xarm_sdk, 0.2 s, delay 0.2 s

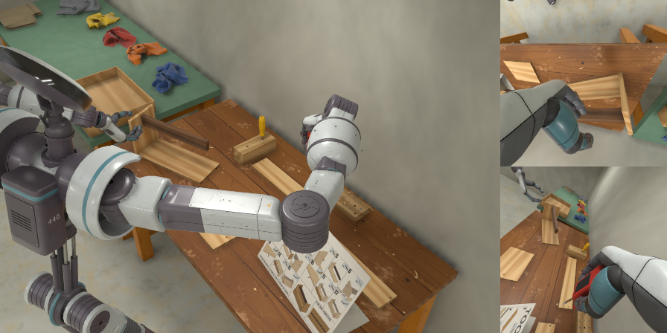R 647 -491 415, 0 -2 -100, 65 76 -1, 35, tips 20 30 153, 32 85 155, 5 87 154. L 619 302 272, 99 0 -16, 14 49 86, 45, tips 21 -25 153, 30 -90 154, 6 -91 155. Base. Camera -608 -969 1500, 65 38 -66, 49 -87 -1
right.set_servo_cartesian([646.6, -491.0, 414.7, -179.2, 0.5, 139.3])
right.set_gripper_position(251)
right.move_thumb(20.3, 30.4, 152.8)
right.move_index(31.9, 85.2, 154.6)
right.move_middle(5.4, 86.7, 154.0)
left.set_servo_cartesian([619.0, 301.6, 272.0, 100.7, 28.8, 95.5])
left.set_gripper_position(320)
left.move_thumb(21.1, -25.3, 152.7)
left.move_index(29.5, -90.1, 154.3)
left.move_middle(5.8, -91.0, 154.8)
base.move(0.0, 0.0, 0.0)

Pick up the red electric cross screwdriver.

right.set_servo_cartesian([622.9, -479.1, 434.2, -179.4, -0.2, 140.0])
right.set_gripper_position(147)
right.move_thumb(24.9, 76.8, 133.7)
right.move_index(29.4, 53.6, 143.3)
right.move_middle(6.6, 68.8, 147.8)
left.set_servo_cartesian([621.4, 334.5, 301.0, 107.0, 46.0, 102.8])
left.set_gripper_position(323)
left.move_thumb(21.2, -24.9, 152.8)
left.move_index(29.5, -90.3, 154.3)
left.move_middle(5.8, -90.7, 154.3)
